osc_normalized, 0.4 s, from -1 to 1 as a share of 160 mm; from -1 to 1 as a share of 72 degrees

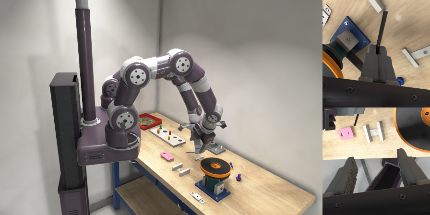R 429 -83 233, -5 44 -90, 28 -86 -44, 69. L 495 31 119, 0 -42 -91, 53 77 -36, 5. Base. Camera -33 -990 787, 27 90 -35, 96 -27 4

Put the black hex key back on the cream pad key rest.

[0.159, -0.293, 0.230, -0.218, -0.071, 0.175, -0.85, 0.276, 0.136, -0.226, 0.202, -0.085, -0.303, 1.00, 0.000, 0.000, 0.000]
